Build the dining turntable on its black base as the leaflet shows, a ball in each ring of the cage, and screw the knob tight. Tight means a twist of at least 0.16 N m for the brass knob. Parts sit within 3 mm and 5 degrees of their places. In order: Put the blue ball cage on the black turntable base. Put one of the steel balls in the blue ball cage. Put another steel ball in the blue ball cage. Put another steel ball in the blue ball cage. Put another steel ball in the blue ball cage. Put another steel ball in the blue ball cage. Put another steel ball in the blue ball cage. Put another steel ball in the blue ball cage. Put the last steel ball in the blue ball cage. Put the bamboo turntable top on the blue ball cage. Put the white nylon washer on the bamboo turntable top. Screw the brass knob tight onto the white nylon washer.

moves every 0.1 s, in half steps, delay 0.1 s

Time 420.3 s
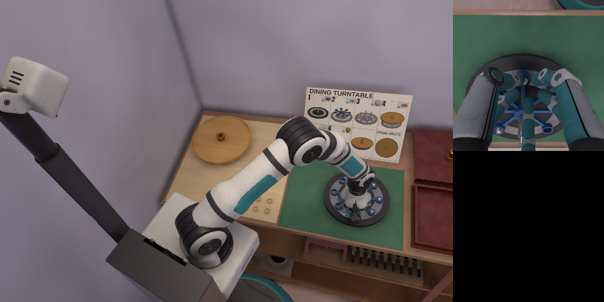C552 R567823415499600500468500595032t500476646i522493646m514519646r486520647l477492646e515674389

R388484520
R388488520
R390492519
R391496516
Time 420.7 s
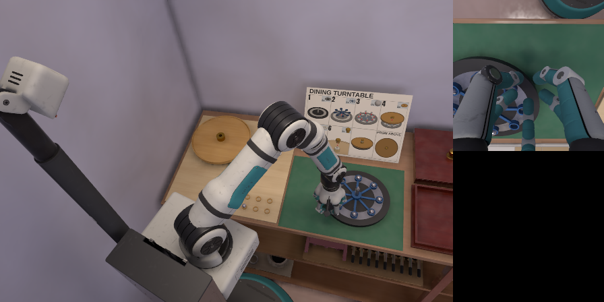C552 R543820420500600500468500595034t500475646i524492646m515520646r485520647l476492646e505665395

R390496514
R389494517
R389490522
R394494521
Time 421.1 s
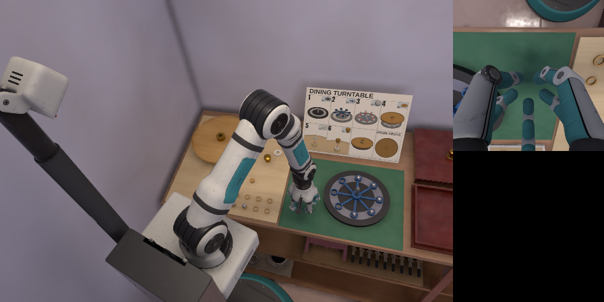C552 R519819424500600500468500595034t500475646i524492646m515520646r485520647l476492646e493660401

R397498519
R397500519
R394500521
R392504522
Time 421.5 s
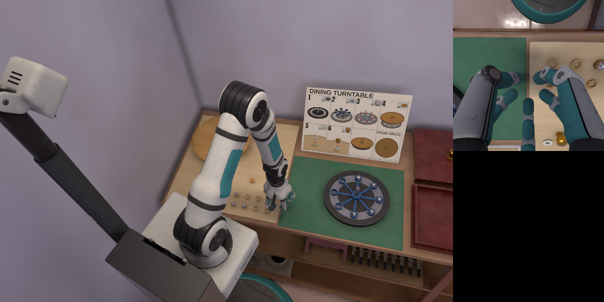C552 R499819428500600500468500595034t500475646i524492646m515520646r485520647l476492646e484658406

R391508520
R396514520
R404518518
R425522514
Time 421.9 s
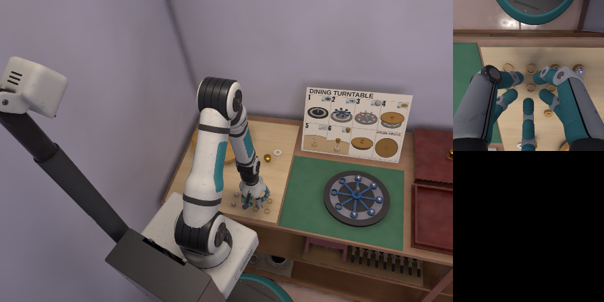C552 R476821433500600500468500595034t500475646i524492646m515520646r485520647l476492646e469658415

R450522509
R474512504
hold
R500498500
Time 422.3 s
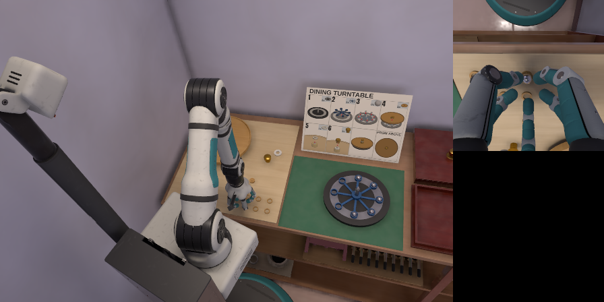C552 R463825435500600500468500595034t500475646i524492646m515520646r485520647l476492646e461662420

hold
hold
hold
R502498496
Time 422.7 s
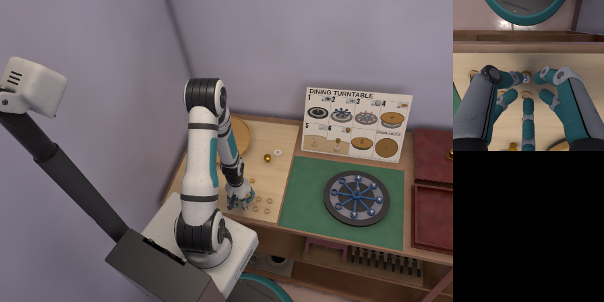C552 R463825436499600500468500595034t500475646i524492646m515520646r485520647l476492646e461662421

hold
R502500496
hold
hold
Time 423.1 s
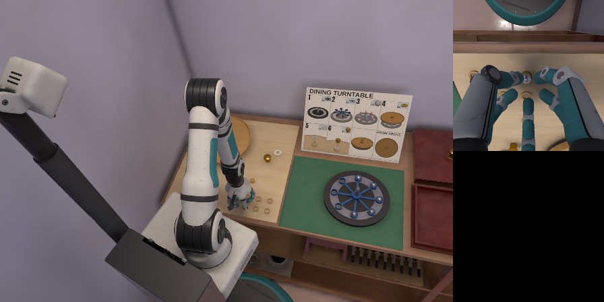C552 R464825435499600500468500595034t500475646i524492646m515520646r485520647l476492646e461662420

hold
R503512498
R503526498
R504532500
R504532500
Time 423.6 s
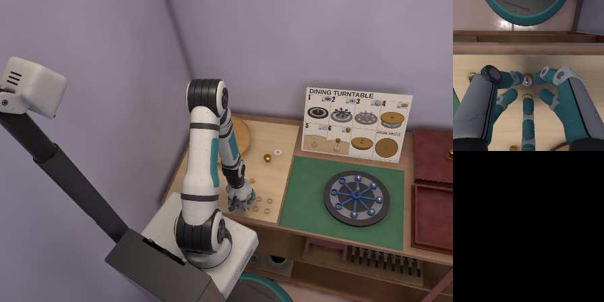C552 R464829436500600500468500595034t500475646i524492646m515520646r485520647l476492646e462666424

R505528497502500499500
R503520498
R502510496
hold
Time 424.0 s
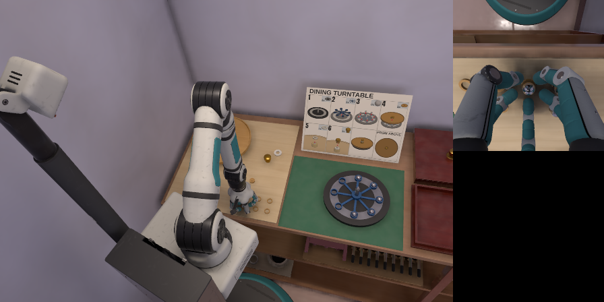C552 R465834436500600500468500595034t500475646i524492646m515520646r485520647l476492646e463671427

R501498497
hold
hold
R501502497m499499500r501498500l501501500
R501504497t500504500i496501500m497497500r503496500l504502500
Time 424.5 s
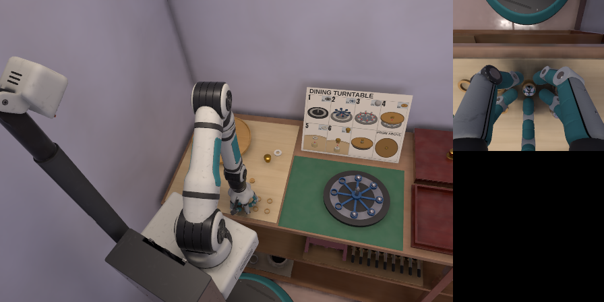C552 R465835436500600500468500595034t500475646i524492646m515520646r485520647l476492646e463671427

R501504497t500508500i493502500m495494500r505493500l508503500
Rt500510501i490503501m494492500r503496500l510503500
Rt500504500i496501500m497496500r503496500l505501500
Rt500504500i496502500m497496500r503496500l505501500
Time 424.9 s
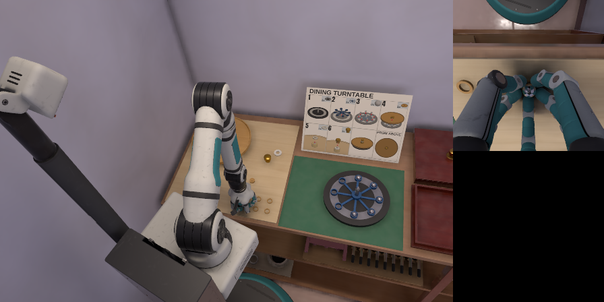C552 R465835436500600500467500595020t500483647i517494647m510515647r489515647l484495647e463672427

Ri497501498m499497498r502497498l503501498
R501498497t500505497i493503496m496494496r504494496l507503496
R500482496t500508495i488504493m493490493r507491493l511504493
R504460495t500508495m493490493l511504493
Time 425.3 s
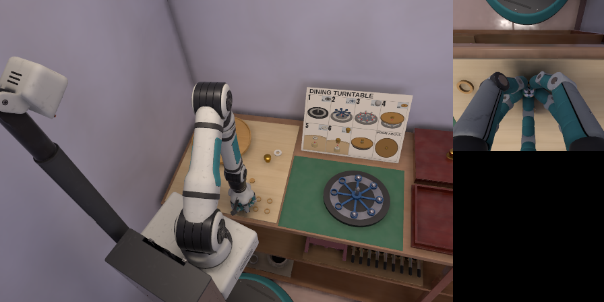C552 R465834436500600500468500595016t500484646i515495646m509513646r490513646l486495646e463670426

R528452500
R555454507t500505498i493502496m495493496r504495497l507502496
R581466510
R596478513l507502497
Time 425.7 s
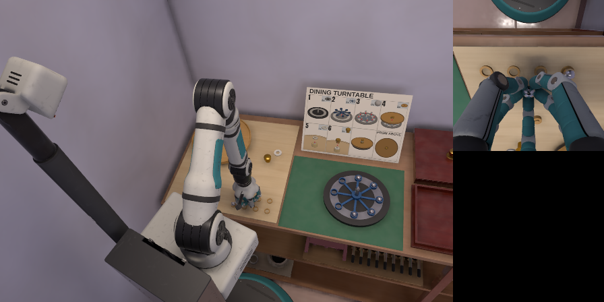C552 R473826437500600501467499595016t500485646i515495646m509513646r491513646l486495646e467664420

R601484514
R601484514t500506497i491503496m494492495r505494496l508503496
R602484516t500507496i490504494m494491494r505493495l510503494
R602486516m493491494r506493495
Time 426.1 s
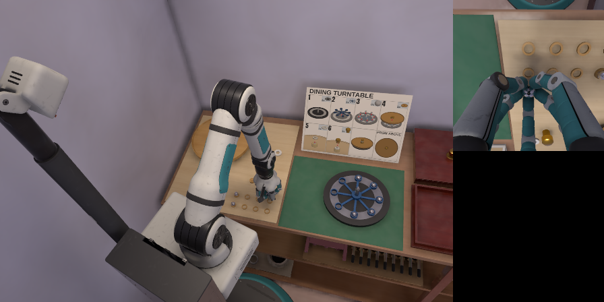C552 R495822440500600501468499595016t500485646i515495646m509513646r491513646l486495646e479662414

R603492513t500508496i489504494m493490494r506492495l511504494
R603496513t500505498i493502497m495493496r504495497l507502497
R602498516
R603498520
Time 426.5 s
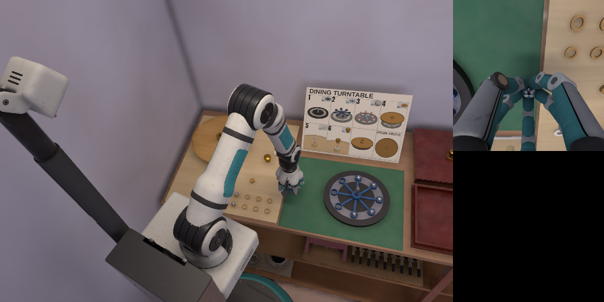C552 R518821444499600500468499595016t500485646i515495646m509514646r490513646l486495646e490665410

R603498520t500505497i492503496l507503496
R604496518
R602496516
R601496514
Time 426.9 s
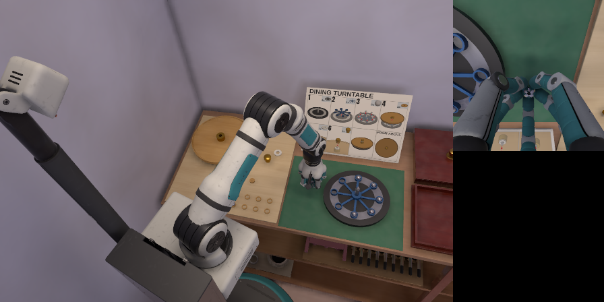C552 R540821449499600500468500595016t500485646i515495646m509514646r490513646l486495646e500672408

R601500514
R601508514
R593520515
R577528512
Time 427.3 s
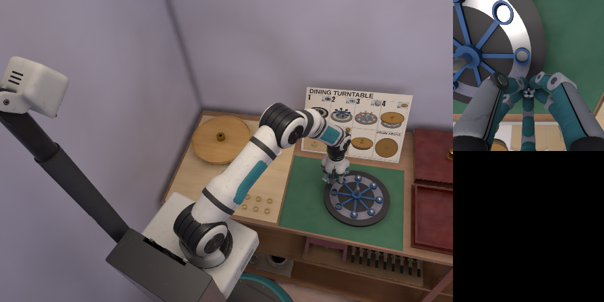C552 R565823453499600500467500595016t500485646i515495646m509514646r490513646l486495646e511687407

R545534506
R513534502t500506497i491503495m494491495r505494496l509503495
R499520498t500507496i490504494m493490494r506493495l510503494
Rt500505497i493503496m495493496r504496497l507502496
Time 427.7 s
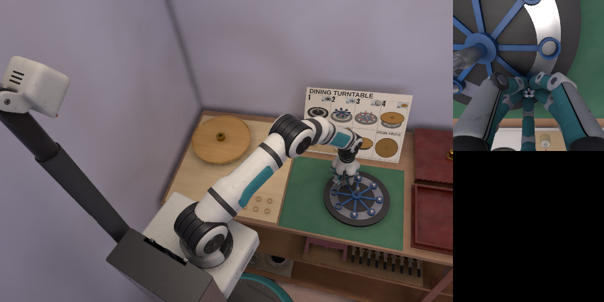C552 R571830454499600500467500595016t500485646i515495646m509513646r490513646l486495646e514695407

R499498498
hold
Rl507503496
hold
R497498499
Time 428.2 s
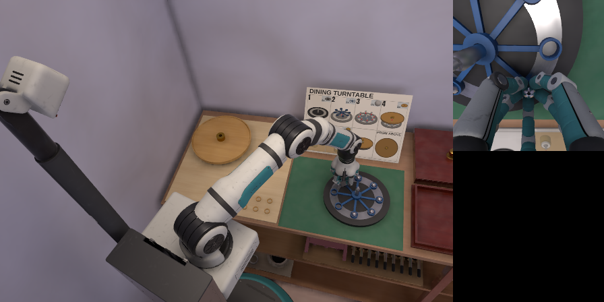C552 R571830454500600500468500595016t500485646i515495646m509514646r490513646l485495646e514696407

hold
R497496499
hold
hold
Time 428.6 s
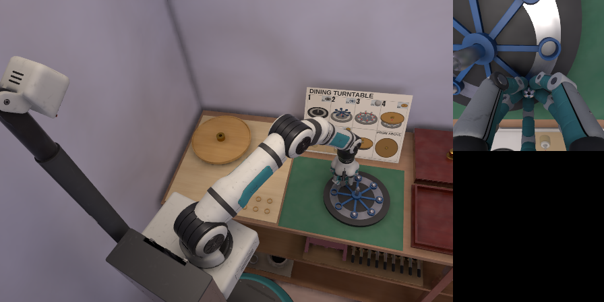C552 R571830454500600500468500595016t500485646i515495646m509514646r490513646l485495646e514696407

hold
R499500498t500502499i496501498m497496498r502498499l504501498
Rt500501500i499500500m500499500r500499500l501500500
Rt500499500i501500500m500501500r500501500l499500500
Rm501501500r500501500
Rt500499499i501500499r499501499l499500499
R497496499t500499500i501500500m501501500r499501500l499500500
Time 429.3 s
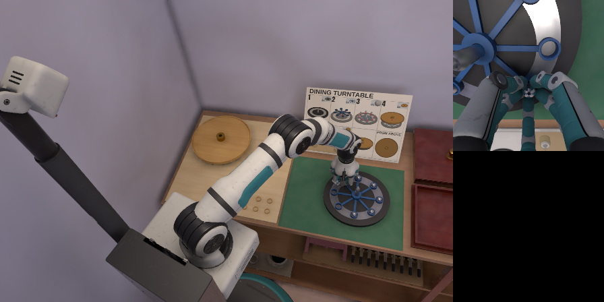C552 R571830454500600500468500595019t500483646i517495646m510515647r489514646l484495646e514696407

R494480501t500495500i505498500m503504500r497504500l495498500
R485462502t500493500i507498500m504505499r496506500l493498500
R453460500t500493500r497505500l493498500
R417468498t500496501m503503500
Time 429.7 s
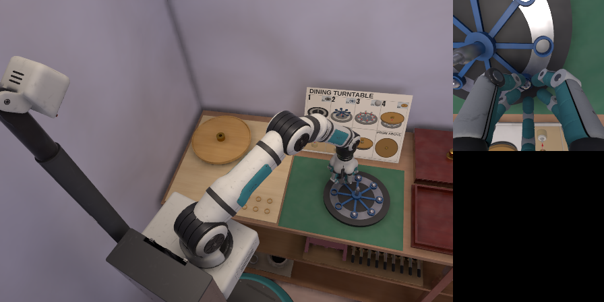C552 R568825454500600501468499595029t500478646i521493646m513518646r486518646l479493646e513692407

R396478497t500498501
R389486496
R386490496
R388490495
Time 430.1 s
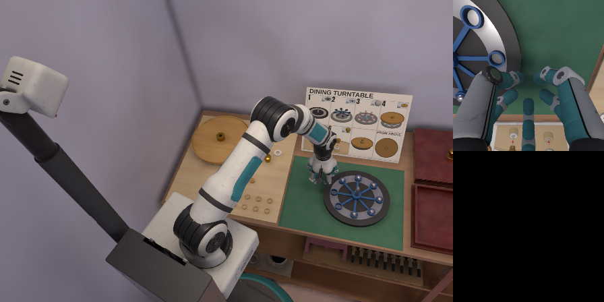C552 R543821454501600501468500595034t500475647i524493646m515520646r485520646l476492646e501676410

R388492492
R390494491
R391496493
R392498494
